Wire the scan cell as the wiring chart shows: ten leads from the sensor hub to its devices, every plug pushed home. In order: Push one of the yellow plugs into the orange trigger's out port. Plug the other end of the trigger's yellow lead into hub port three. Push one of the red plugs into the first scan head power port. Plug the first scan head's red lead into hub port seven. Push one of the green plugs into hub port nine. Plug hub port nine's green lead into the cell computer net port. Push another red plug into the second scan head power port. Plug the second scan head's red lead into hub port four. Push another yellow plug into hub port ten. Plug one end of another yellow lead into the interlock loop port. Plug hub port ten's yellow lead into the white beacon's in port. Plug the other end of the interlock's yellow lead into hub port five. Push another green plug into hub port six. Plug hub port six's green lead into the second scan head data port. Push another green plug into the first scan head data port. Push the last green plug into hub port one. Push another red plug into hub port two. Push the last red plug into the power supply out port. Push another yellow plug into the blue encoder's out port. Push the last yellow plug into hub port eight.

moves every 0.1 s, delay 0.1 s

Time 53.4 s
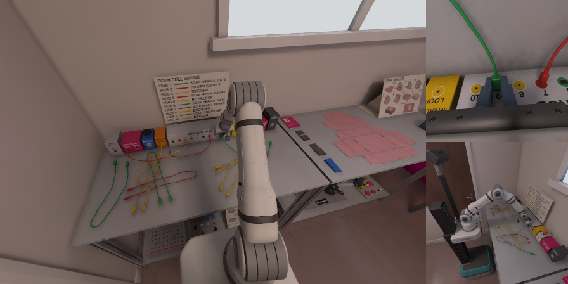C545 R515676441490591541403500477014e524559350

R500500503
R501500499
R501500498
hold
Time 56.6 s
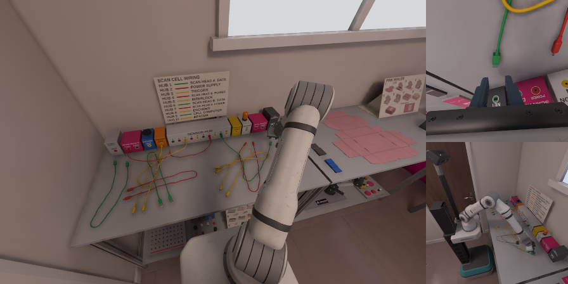C545 R598671429510584554402501518028e563555339

R500504500500502500500
R500510500500503501500
R499516500500503501500
R500520500500503500500
R500521500
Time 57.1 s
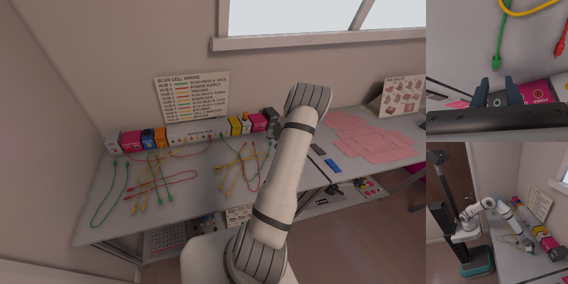C545 R598676429512584553402500522028e564558342

R500519500
R500514500
R500508500
hold
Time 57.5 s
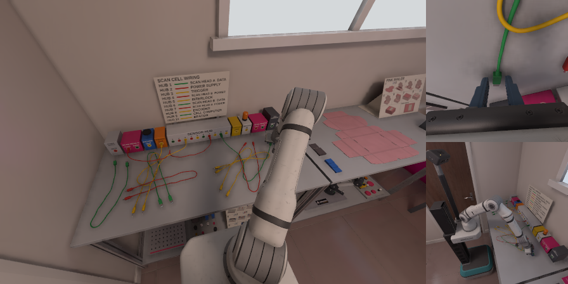C545 R598683429513584553403500523028e565562345

R500501500
hold
R500500500500500500472
hold
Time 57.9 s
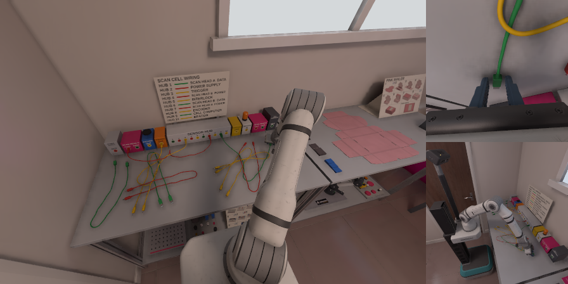C545 R598684429513584553403500523028e565562345

hold
hold
hold
hold
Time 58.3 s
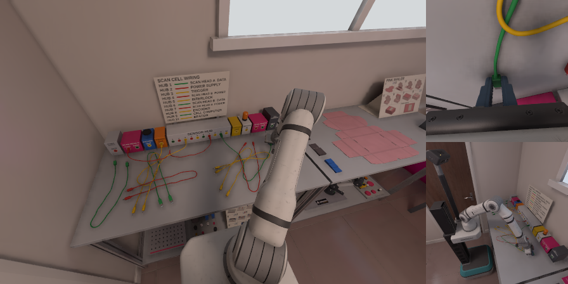C545 R598684429513584553403500523014e565562345

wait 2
R500495500
R500490500
R501483502500499500500
R504478506500497500500
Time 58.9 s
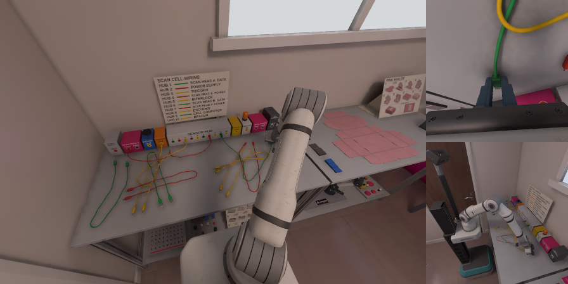C545 R598680430512584553403500522014e564560344

R510473516500490500500
R515473526501483500500
R520482533501479500500
R521492538501478500500
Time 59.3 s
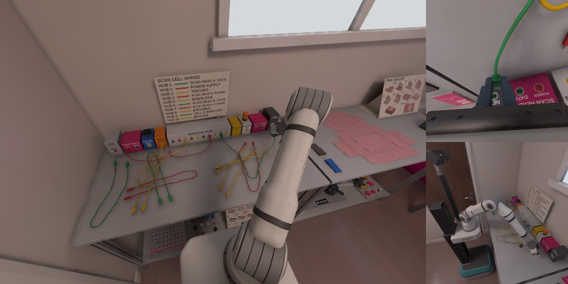C545 R604670440500583555400500501014e569563344

R519504538501480500500
R515513534501484500500
R509516524501491500500
R504513514
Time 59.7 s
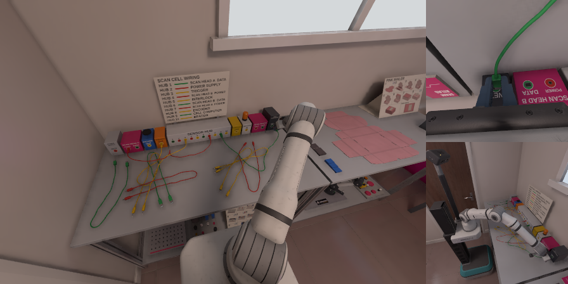C545 R610674454487583554403499477014e576582351

R500507506
hold
hold
hold
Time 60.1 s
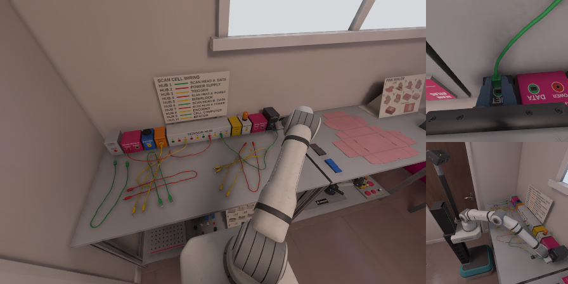C545 R610676456487583554403500477014e576585352

hold
R500499504
R499499508
R498499509
R498500507
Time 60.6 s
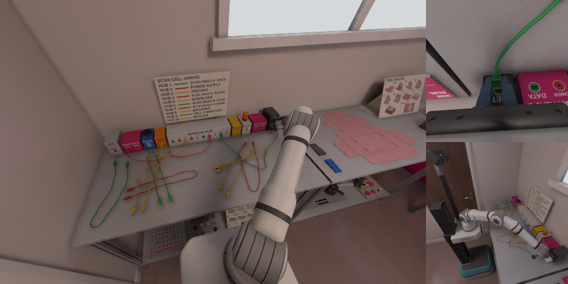C545 R610676458487583554403500477014e576587353

R498499507
R498499508
R498500509
R498500511
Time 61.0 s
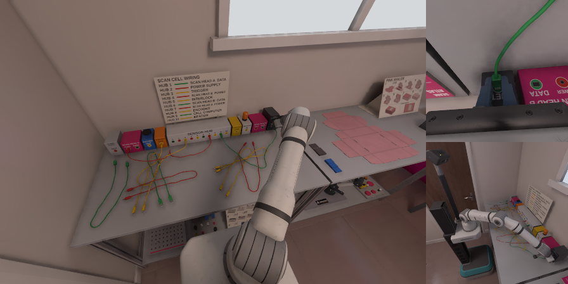C545 R609676461487583554403499477014e575591355

R498500511
R497500512
R498500511
hold
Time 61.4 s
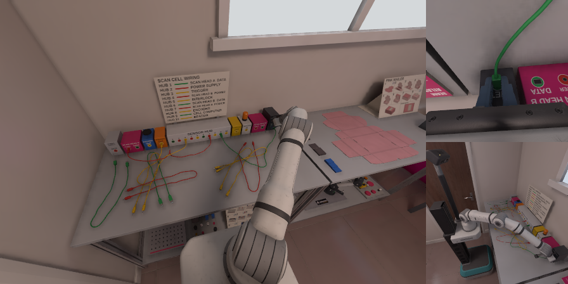C545 R609676464487584553403499477014e575594356

R500500503
R501500499
R501500498
hold
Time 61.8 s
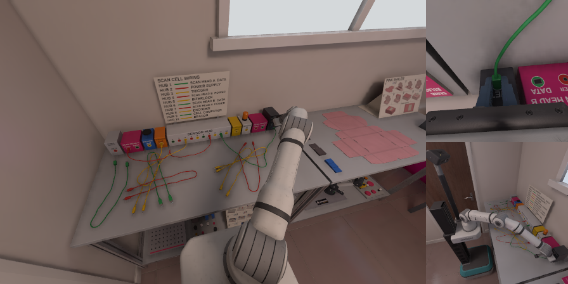C545 R609676463487583554403500477014e575592355

hold
R501499498500500500514
hold
hold
hold
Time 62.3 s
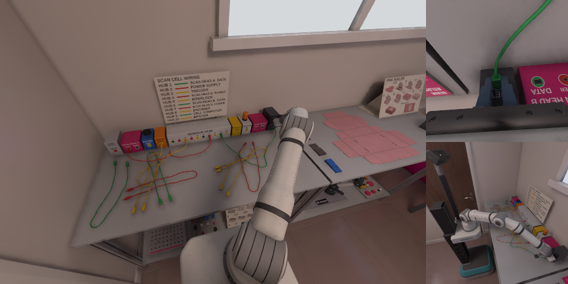C545 R609676463487583555403500477021e575591355

hold
hold
R499498499
R498489497
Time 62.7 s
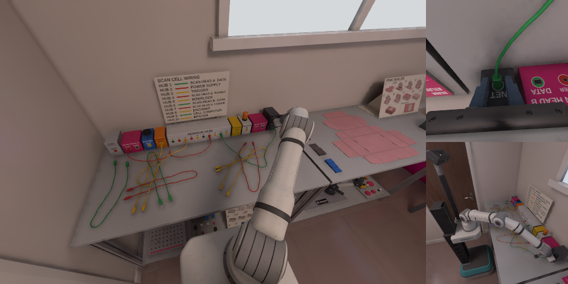C545 R609676462487583554403500477028e575591355

R495479493
R483471482497503499500
R469470472495506499500
R458477465493508499500
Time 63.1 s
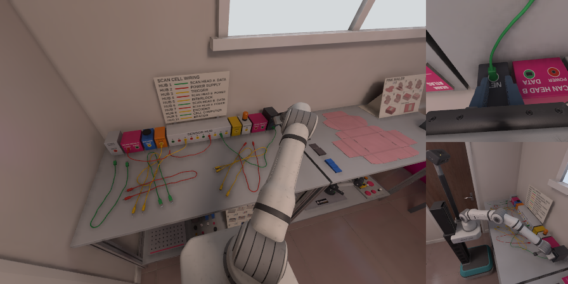C545 R603666457489584553402500480028e569574350

R453489462491509499500
R452500461490509499500
R451508462491509499500
R454515464491509500500
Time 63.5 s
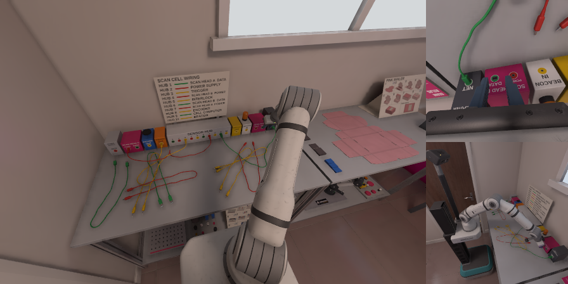C545 R584663441497590543400500493028e556556343

R459520469492509500500
R473520480494506500500
R486517490
R495510496
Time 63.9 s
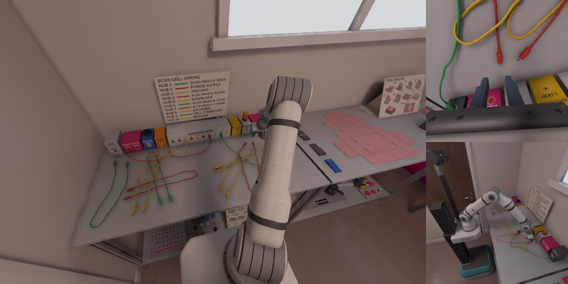C545 R569670430502594535400500504028e550553343

hold
hold
hold
R501504500
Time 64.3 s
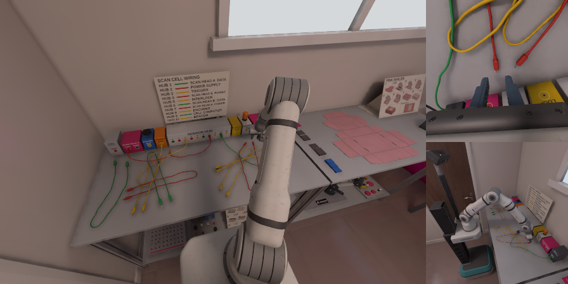C545 R568672429501594535400500504028e549553343

R500509500500499500500
R500515500
R500519500499499500500
R501520500
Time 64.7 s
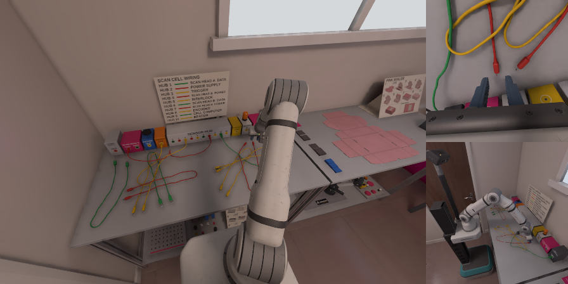C545 R568677429501594534400500503028e550557346

R500519500500499500500
R500514500
R500509499
hold
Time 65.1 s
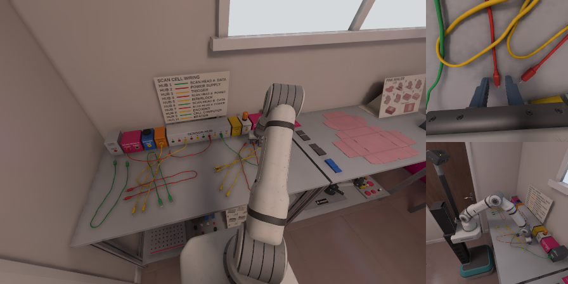C545 R568684429501594534400500502028e551560348

R500501500
hold
R500500500500500500472
hold
hold
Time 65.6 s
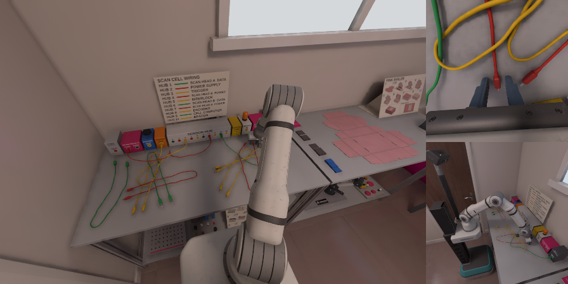C545 R568684429501594534400500501028e551561349

hold
hold
hold
hold
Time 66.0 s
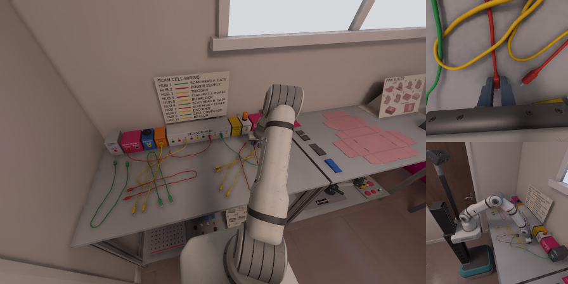C545 R568684429501594534400500501011e551561349

hold
R501489501
R504478505500499500500
R512470516501493500500
R519471528501487500500
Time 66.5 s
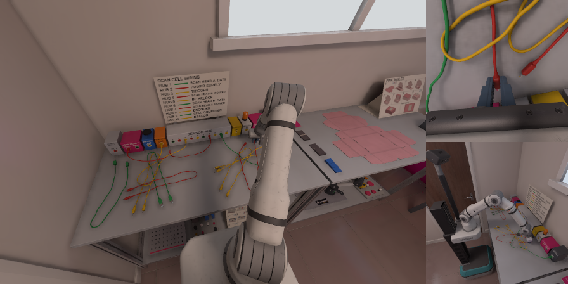C545 R571677433499594535400500497011e552558347

R523484537501484501500
R522499539501485501500
R515509529501491500500
R507511517
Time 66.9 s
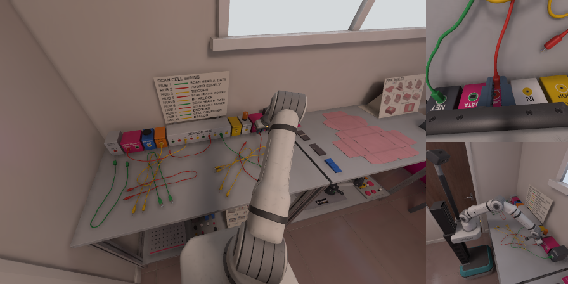C545 R579674447491594534403499478011e558570352

R502507506
hold
R500500500
hold
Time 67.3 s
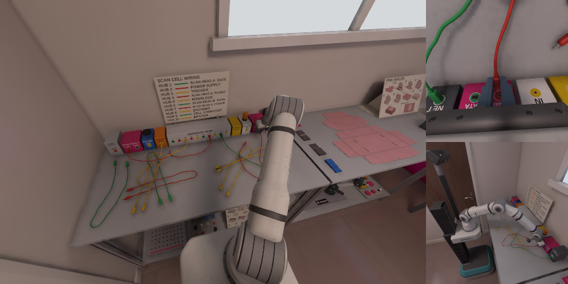C545 R580676449492593535403500478011e558572354

hold
R499500503
R497500507500499500500
R497500508
R498499507
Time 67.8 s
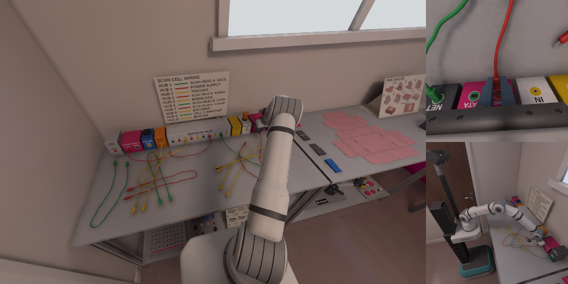C545 R579676451492593535403500477011e558574355

R498499507
R498500508
R498500508
R498500508
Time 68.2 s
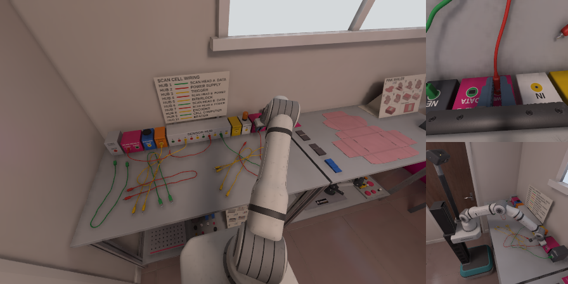C545 R579676454492594534403500477011e558577357

R497500510
R497500512
R497500511
R498500507
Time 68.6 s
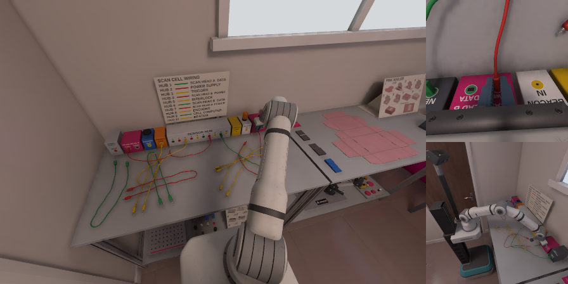C545 R578676456492594533403499477011e557579358

R499500503
R500500499
R500500498
hold
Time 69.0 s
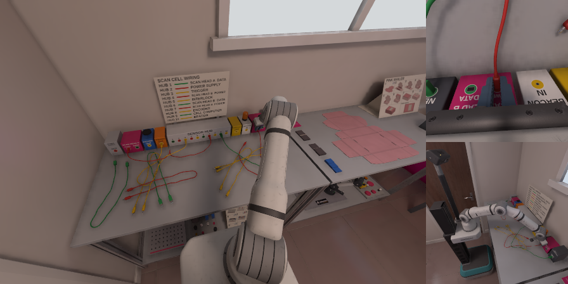C545 R578676455492593535403500477011e557577357

hold
R500500498500500500517
hold
hold
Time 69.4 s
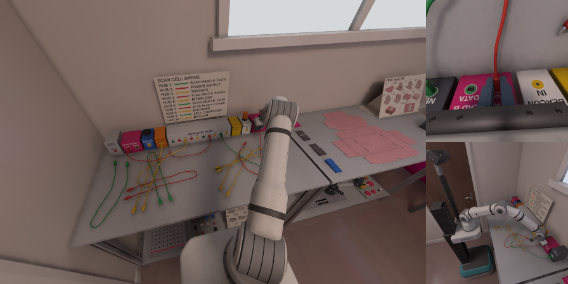C545 R578676455492593535403500477017e557577357

hold
hold
hold
R500493498
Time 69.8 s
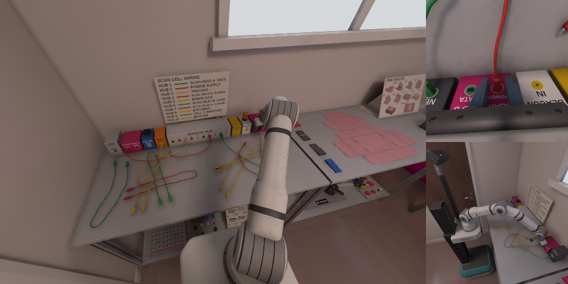C545 R578676455492593535403500477028e557577357

R499483495
R493474489500506500500
R485470479499515500500
R478473474499522500500
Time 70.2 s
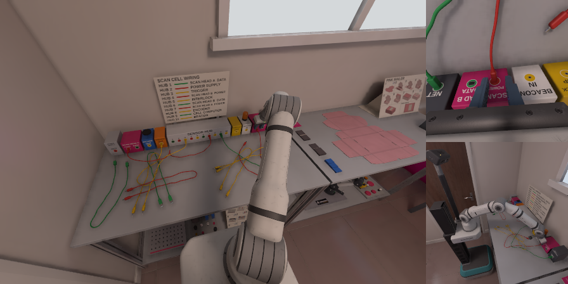C545 R575667450495593535401500487028e554566351

R477484473499524500500
R478495475499524500500
R479500477499523500500
R479503479499522500500
